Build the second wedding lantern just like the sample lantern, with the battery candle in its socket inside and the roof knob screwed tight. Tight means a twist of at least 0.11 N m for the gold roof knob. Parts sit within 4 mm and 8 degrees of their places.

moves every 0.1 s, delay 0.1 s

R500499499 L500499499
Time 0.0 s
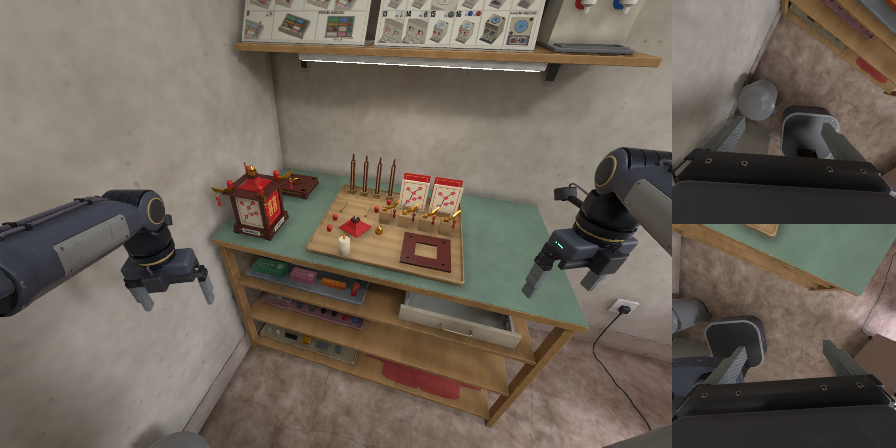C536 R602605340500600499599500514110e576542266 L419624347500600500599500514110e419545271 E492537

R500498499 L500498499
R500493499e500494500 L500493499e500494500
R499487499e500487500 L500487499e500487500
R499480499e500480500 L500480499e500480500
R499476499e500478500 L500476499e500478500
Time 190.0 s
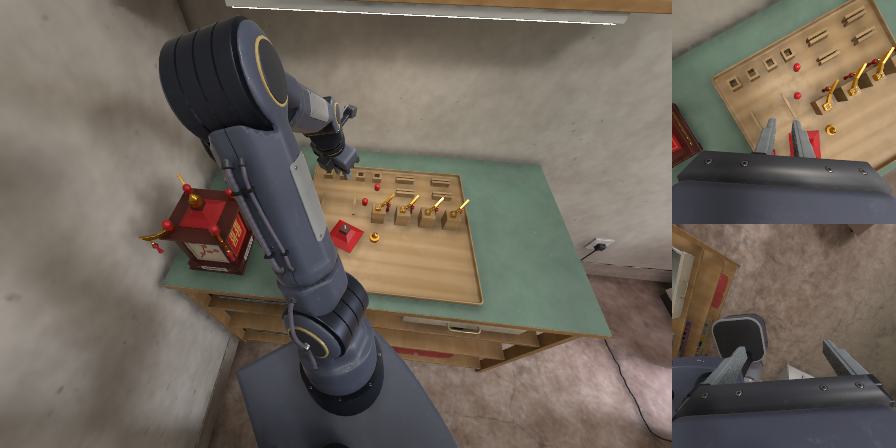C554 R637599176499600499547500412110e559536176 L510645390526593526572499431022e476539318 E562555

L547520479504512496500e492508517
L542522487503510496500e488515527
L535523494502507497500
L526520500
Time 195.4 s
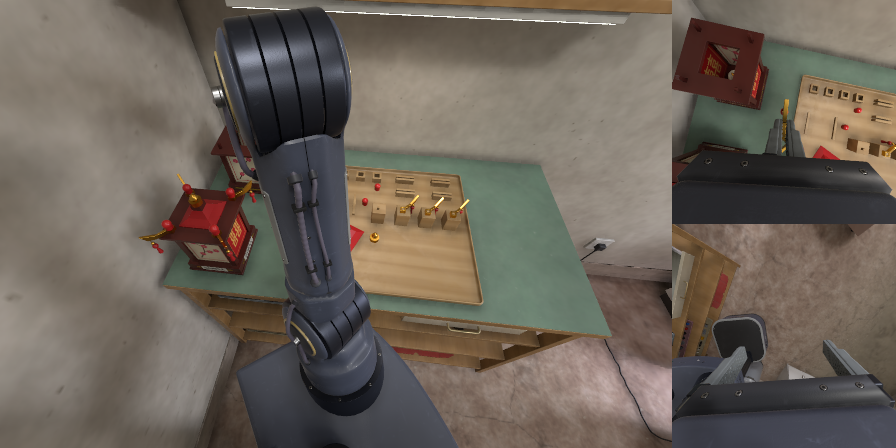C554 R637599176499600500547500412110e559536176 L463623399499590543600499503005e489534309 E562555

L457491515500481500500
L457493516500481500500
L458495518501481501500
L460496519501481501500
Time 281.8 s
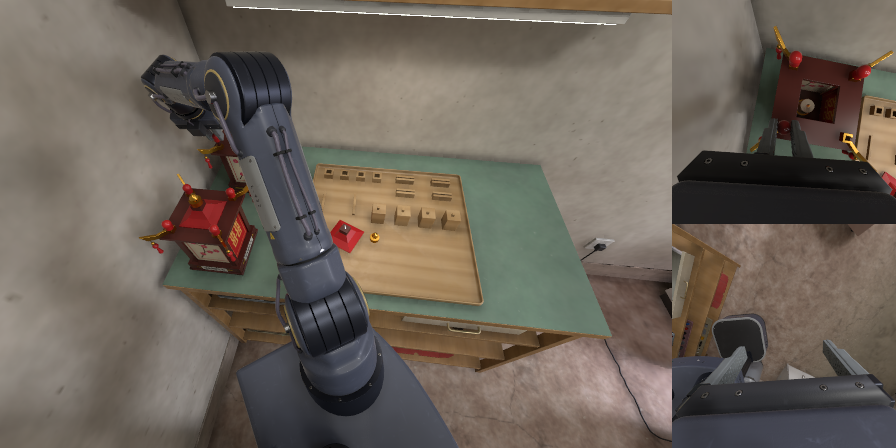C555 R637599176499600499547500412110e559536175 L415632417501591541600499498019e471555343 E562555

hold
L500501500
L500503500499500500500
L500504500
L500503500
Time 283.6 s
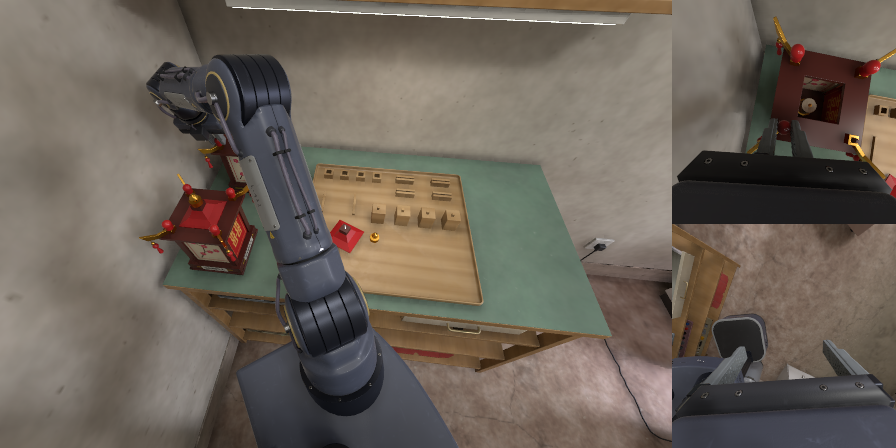C554 R637599176499600500547500412110e559536176 L415635418501592540600500498019e470557345 E562555

L500509500
L500510500
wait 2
L501506499
L501503499
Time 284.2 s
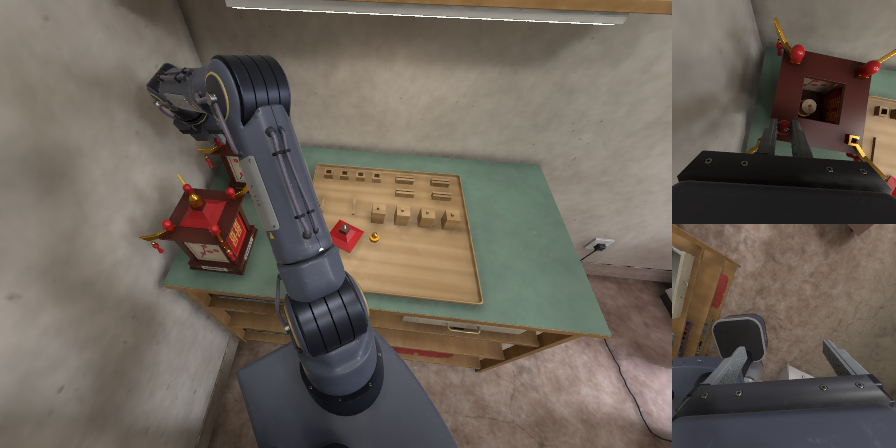C554 R637600176499600500547500412110e559536176 L415636418501591541600500498019e470557345 E562555

L501500499
L500498499
hold
L500497499
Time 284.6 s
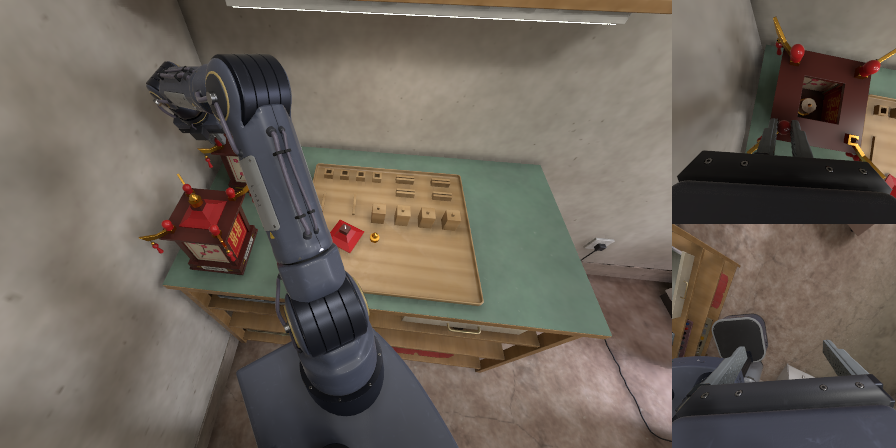C555 R637599176499600499547500412110e559536175 L416635417501592540600500498019e470556344 E562555

hold
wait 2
L500500500
L500501500500500500515
L500501499
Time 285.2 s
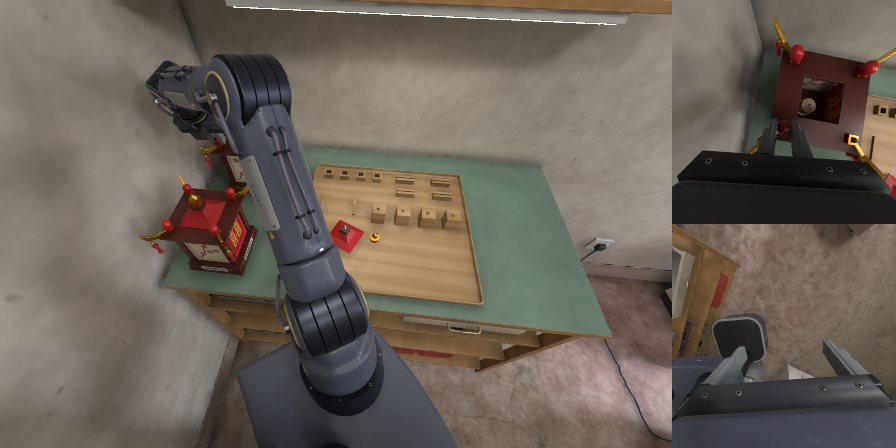C555 R637599176499600499547500412110e559536175 L415635417501592540600500498019e470557344 E562555

hold
hold
hold
hold
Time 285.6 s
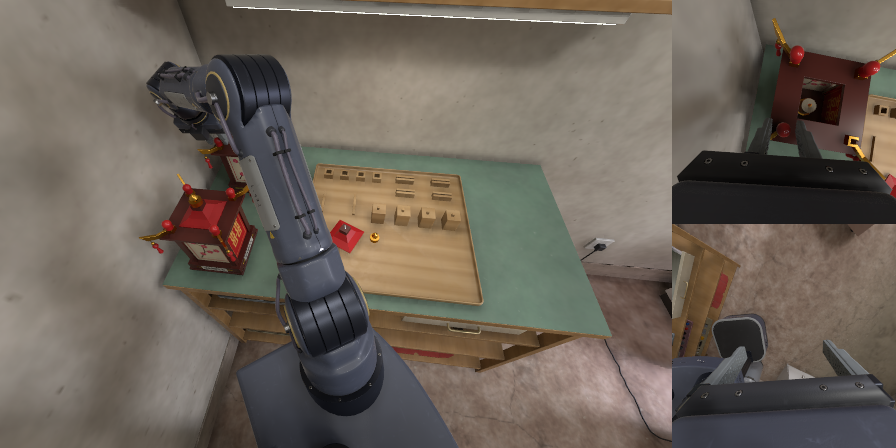C555 R637599176499600499547500412110e559536175 L415636417501592540600500498034e470557344 E562555

L500492498
L501483495
L504474491
L510473486498501500500
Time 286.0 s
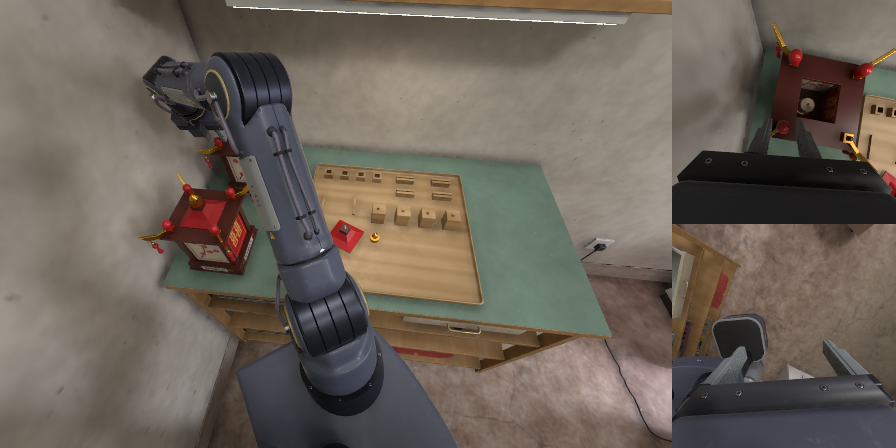C555 R637599176499600499547500412110e559536175 L416630416501592540600500498034e471554342 E562555

L525480479497502500500
L539491473496503500500
L545498472495504500500
L544500473493504501500
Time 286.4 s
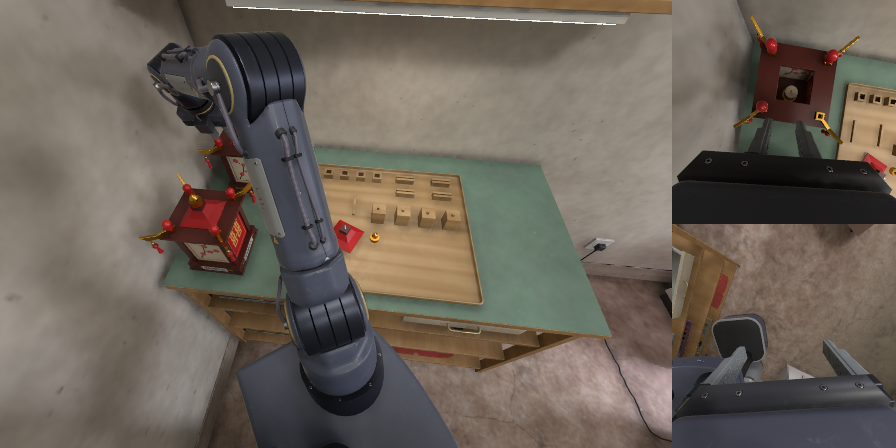C555 R637599176499600499547500412110e559536175 L427625408502593536600500495034e477547334 E562555

L544502473492505501500
L543502474492505501497
L543503474493505500507
L541504474493505500500
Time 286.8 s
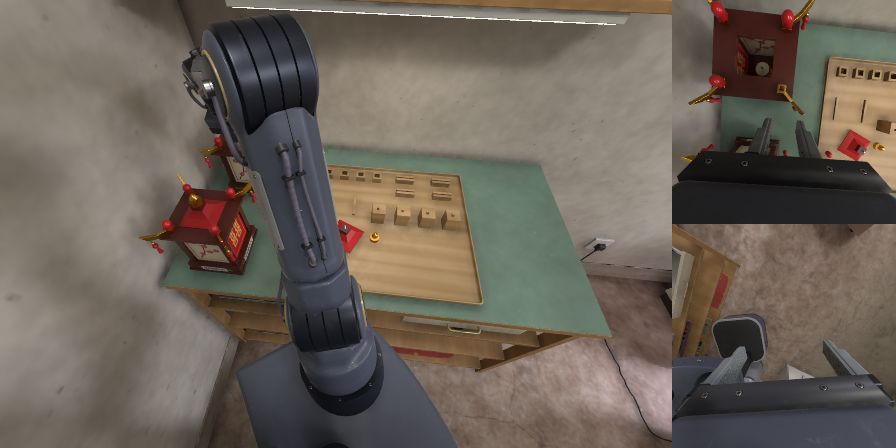C554 R637599176499600499547500412110e559536176 L445626397502597526599501489034e482539322 E562555

L538506473493506501500
L534507472493505501500
L531510471493505501500
L530515469493505501500
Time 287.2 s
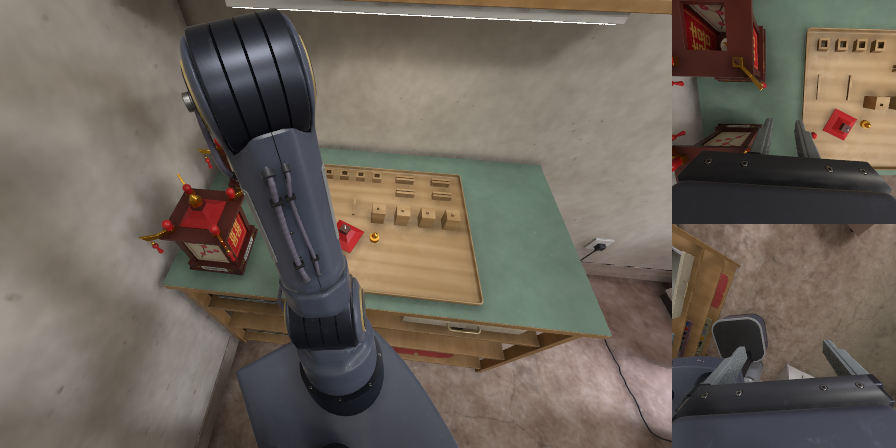C554 R637599176499600499547500412110e559536176 L461628386503599517598500481031e482535311 E562555

L529522466493506501500
L527527464494506501500
L524531466494505501500
L522533470494505501500
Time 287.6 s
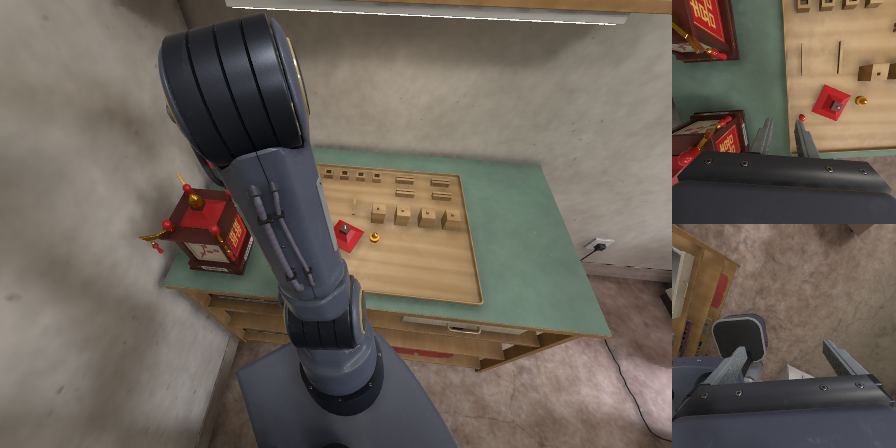C554 R637599176499600499547500412110e559536176 L473638372502600508596500473031e481534305 E562555

L521536474495505501500
L519538478496505501500
L516541483497504501500
L512543488498503500500
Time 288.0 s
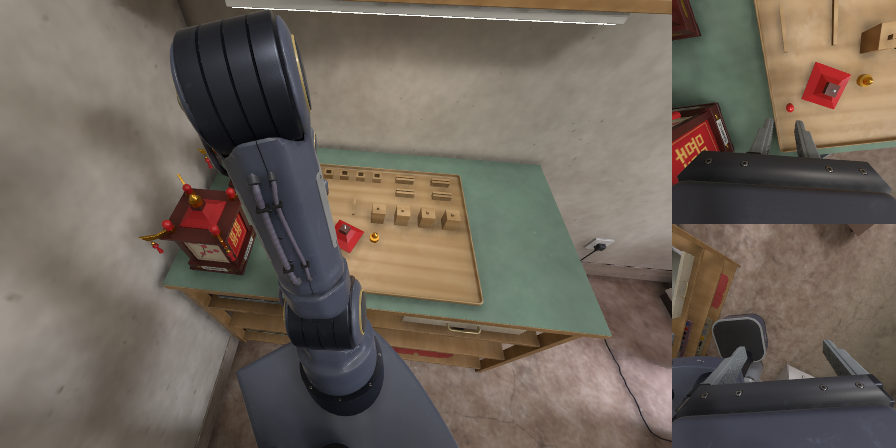C554 R637599176499600500547500412110e559536176 L481653362500600501594500467031e481535310 E562555

L506545493
L501545497500501500500
L499537500e501519538
L500527500
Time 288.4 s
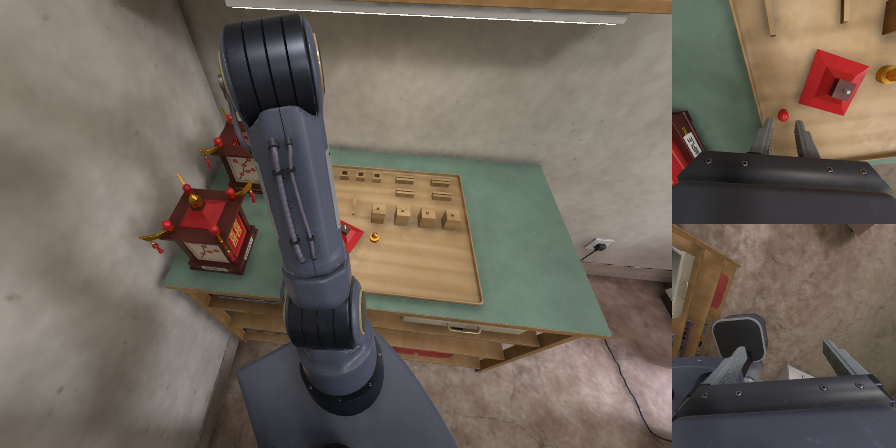C554 R637599176499600500547500412110e559536176 L483672360500600499594500465031e484540326 E562555

L499519499
L500514499
L499509500
L499505500
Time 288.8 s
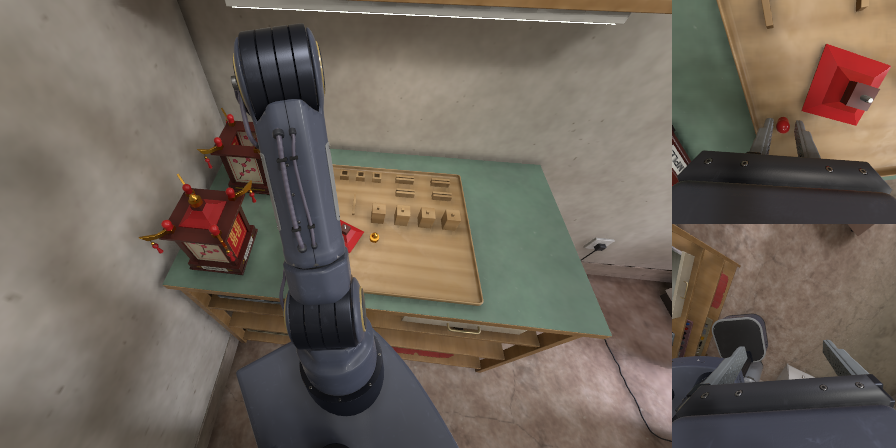C554 R637599176499600500547500412110e559536176 L484679360500600500593500464031e483546336 E562555

L499502500
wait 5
L499500500
hold
hold
hold
L499500499
L498500499500500500469
